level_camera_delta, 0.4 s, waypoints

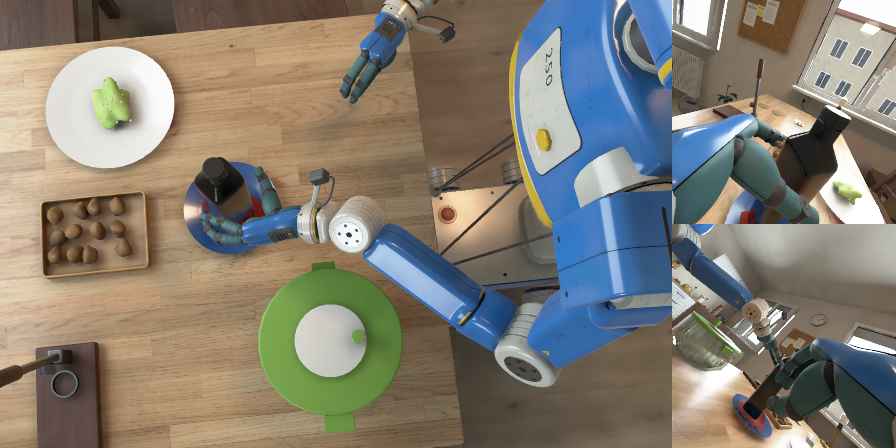R 34 1250 502, -46 64 -61, -38 -76 -52, 21, tips 15 28 125, 21 65 125, 4 64 125. L -170 1205 302, -61 44 66, 73 0 68, 96, tips 15 12 123, 21 -104 125, 4 -106 126. Base. Camera 2160, 0 98 21, 100 0 0

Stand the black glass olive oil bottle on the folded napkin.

R500500500500500500501t500500500i500500500m500500500 L543480453500500500499t500500501i500499500m500500500 B500500500
